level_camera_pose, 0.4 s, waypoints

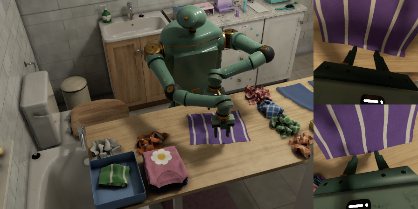R 254 1186 1231, 0 100 1, 100 0 3, 50. L 247 1183 1460, 0 100 0, -100 0 -3, 50. Base. Camera 1243, -4 62 79, 100 7 0
R564796558500600501600500503050 L562796615500600500400500497050 B500500500

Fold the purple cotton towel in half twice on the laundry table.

R563807559500600500600500502050 L562807614500600500400500498050
